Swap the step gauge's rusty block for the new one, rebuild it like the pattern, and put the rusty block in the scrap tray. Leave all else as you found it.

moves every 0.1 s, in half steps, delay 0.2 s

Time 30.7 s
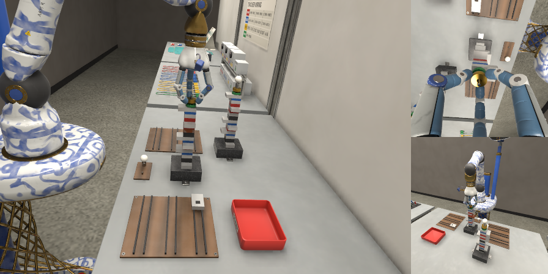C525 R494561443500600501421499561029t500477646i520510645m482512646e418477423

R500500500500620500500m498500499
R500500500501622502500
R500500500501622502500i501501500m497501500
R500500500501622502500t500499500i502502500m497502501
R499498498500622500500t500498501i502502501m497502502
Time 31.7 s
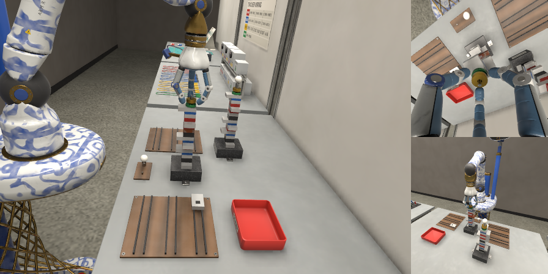C525 R495561443499600501593500537040t500472647i524514647m476514647e418477427

R500498500501620502500
R501500497501620502500
R501500497500622500500
R500500500500622500500
R500498500500620500500
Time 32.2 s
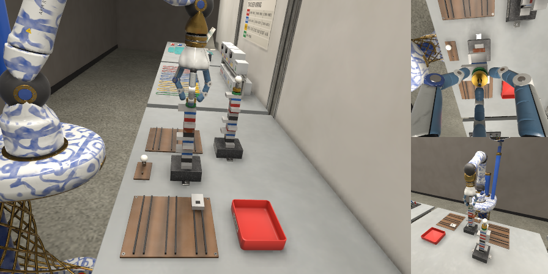C525 R495561442500600501566501425040t500472647i525514647m476514647e417477430

R500500500500620500500
R498500501500622500500
R498500501500622500500
R500500500501622502500
R502500499501618502500
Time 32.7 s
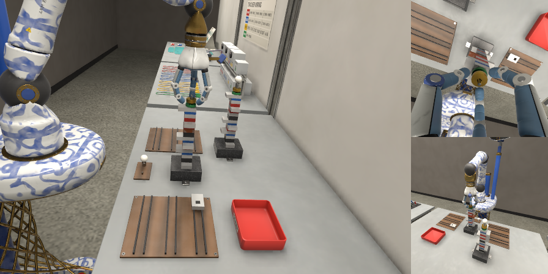C525 R495561442500600501463501407040t500472647i525514647m476514647e416478432

R500498500500614500500e497504520
R499498498498586501500
R498500501500542500500
R500500500500512500500
hold
